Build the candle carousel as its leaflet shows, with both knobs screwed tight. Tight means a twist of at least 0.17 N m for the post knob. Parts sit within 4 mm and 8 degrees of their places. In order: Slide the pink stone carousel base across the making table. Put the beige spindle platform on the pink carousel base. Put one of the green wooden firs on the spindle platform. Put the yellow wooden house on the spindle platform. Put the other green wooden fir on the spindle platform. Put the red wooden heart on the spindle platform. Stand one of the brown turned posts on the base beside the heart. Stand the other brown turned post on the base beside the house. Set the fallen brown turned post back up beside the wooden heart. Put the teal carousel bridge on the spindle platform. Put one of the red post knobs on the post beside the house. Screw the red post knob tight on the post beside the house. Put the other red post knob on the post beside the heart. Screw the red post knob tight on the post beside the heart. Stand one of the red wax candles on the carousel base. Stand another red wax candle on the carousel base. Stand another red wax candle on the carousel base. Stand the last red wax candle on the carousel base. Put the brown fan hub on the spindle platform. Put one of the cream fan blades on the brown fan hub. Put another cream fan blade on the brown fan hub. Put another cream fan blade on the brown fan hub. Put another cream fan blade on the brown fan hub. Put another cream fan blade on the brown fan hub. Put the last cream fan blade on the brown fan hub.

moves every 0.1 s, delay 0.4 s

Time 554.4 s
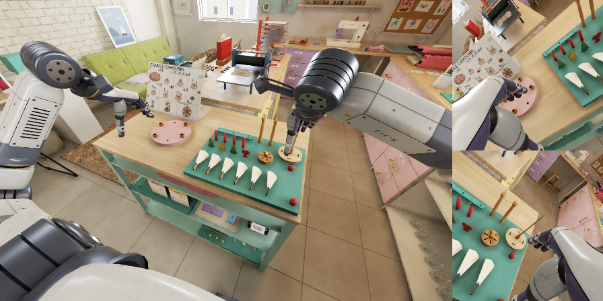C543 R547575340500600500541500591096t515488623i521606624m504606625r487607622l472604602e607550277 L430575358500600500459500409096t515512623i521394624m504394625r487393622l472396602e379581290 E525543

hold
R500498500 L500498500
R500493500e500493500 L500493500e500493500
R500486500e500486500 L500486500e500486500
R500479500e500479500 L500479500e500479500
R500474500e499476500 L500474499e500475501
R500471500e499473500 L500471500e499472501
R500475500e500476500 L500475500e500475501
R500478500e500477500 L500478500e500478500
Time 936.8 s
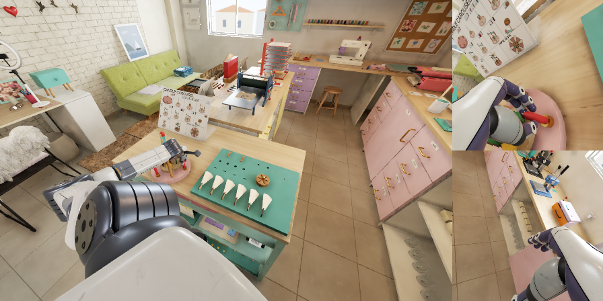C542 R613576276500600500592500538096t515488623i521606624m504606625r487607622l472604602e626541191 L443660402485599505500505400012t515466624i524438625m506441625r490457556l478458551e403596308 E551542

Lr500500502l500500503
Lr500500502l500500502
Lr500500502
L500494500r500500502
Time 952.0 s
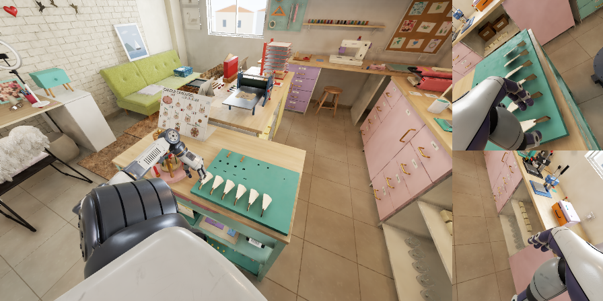C542 R613576276500600500592500538096t515488623i521606624m504606625r487607622l472604602e626541191 L466657371499600497406500535040t514481624i524426625m506425625r490460566l479461560e413608309 E551542

hold
L500502500t501498500m500502500
L499512499t501495500i500504501m500505500
L498522499t500495500m500505500
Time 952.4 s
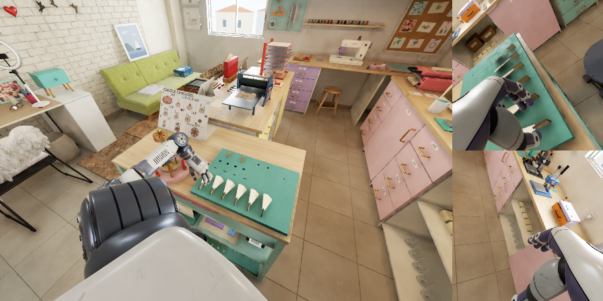C542 R613576276500600500592500538096t515488623i521606624m504606625r487607622l472604602e626541192 L469661371499600497410500543040t514481624i524426625m506425625r490460566l479461560e417609314 E551542

L498526499499499500500t500495500i500505500m500505500
L499523500t500496500i500506500m500505500
L500513501500500500500t500499500i500502500m500501500
Lt501491498i499506499m500505498r500500499l500500499
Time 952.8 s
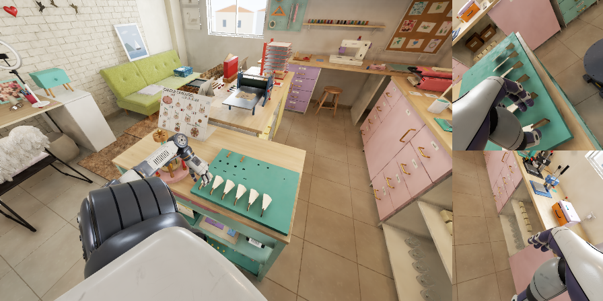C542 R613576276500600500592500538096t515488623i521606624m504606625r487607622l472604602e626541191 L469664371499600497410500543035t515478624i524428626m506429625r490460566l479461560e417609313 E551542

Lt500498500i500502500m500501500r500500501l500501500
L500500500t500492498i500505499m500504499r500500499l500500499
Lt499502501i500499500m500499501r500500501l500500501
Lt499498501i500505500m500504501
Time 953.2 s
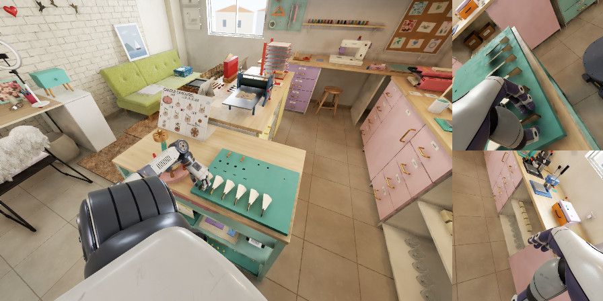C542 R613576276500600500592500538096t515488623i521606624m504606625r487607622l472604602e626541191 L469671371499600496410500543026t515474624i524433626m506433625r490460566l479461560e419612313 E551542

Lt500499501i500504500
Lt500496500i500505500m500505500
Lt500495500i500505500m500506499
Lt500495500i500504500m500506499
Lt500496500i500505500m500505500
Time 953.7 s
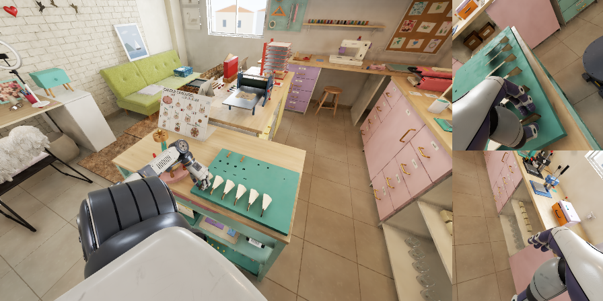C542 R613576276500600500592500538096t515488623i521606624m504606625r487607622l472604602e626541191 L469672371499600497410500543018t515469624i523437625m506436625r490460566l479461560e419612313 E551542

Lt500495500i500505500m500504500
Lt500497500i500505500m500505500
Lt501493497i499503498m500503498r500500499l500500499
Lt501485494i498506497m500505496r500500497l501500497
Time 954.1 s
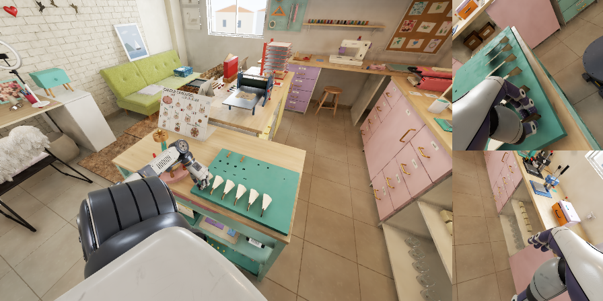C542 R613576276500600500592500538096t515488623i521606624m504606625r487607622l472604602e626541191 L469671371499600497410500543005t515464624i524444625m506444625r490460567l479461560e419612313 E551542

L499496500t502479491i498508496m499507495
L499486500t502481492r500500497l501499497
L500477500500498500500i498510496m499509496r500500497l501500497
L502473499500493500500t502482493r500500497l500500498
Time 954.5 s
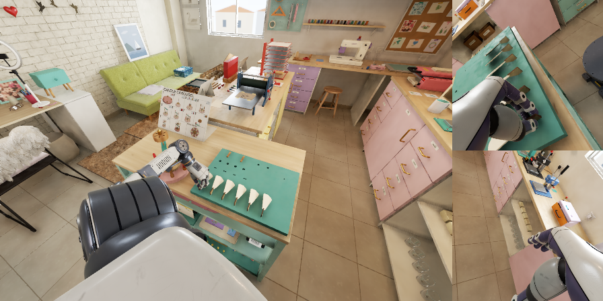C542 R613576276500600500592500538096t515488623i521606624m504606625r487607622l472604602e626541192 L469671371499600497410500543001t515463625i524447626m506447626r490460566l478461560e419612313 E551542

L503469499500486500500r500500497l500500498
L502464499500478500500
L499457500500470499500r500499497l500499498
L494454500500464499500
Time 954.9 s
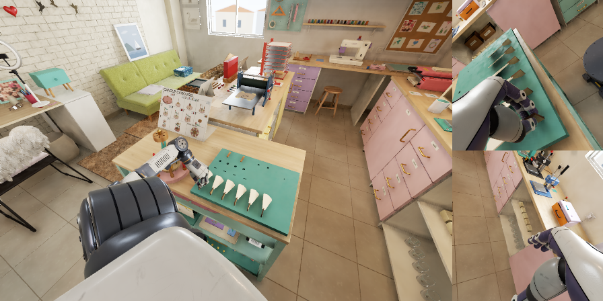C542 R613576276500600500592500538096t515488623i521606624m504606625r487607622l472604602e626541191 L469667371499600497409500542000t515460624i524447625m506446625r490460562l479460556e417611313 E551542

L487452502501460499500
L481451504501459499500r499499498l500499498
L475454506500459499500
L469458509500459500500
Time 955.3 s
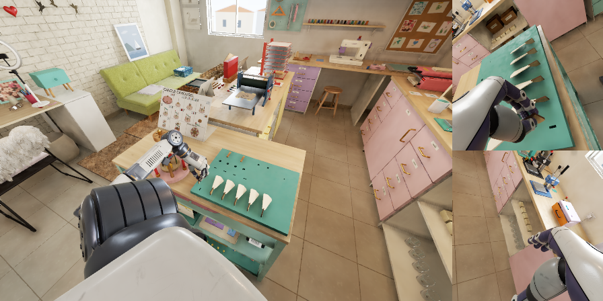C542 R613576276500600500592500538096t515488623i521606624m504606625r487607622l472604602e626541191 L469652371500600497401500515000t515460624i524447625m506446625r490460559l479460554e413610306 E551542

L462461513500459500500r500498499
L458463518501459500500
L455466522501458500500
L454471525500459501500
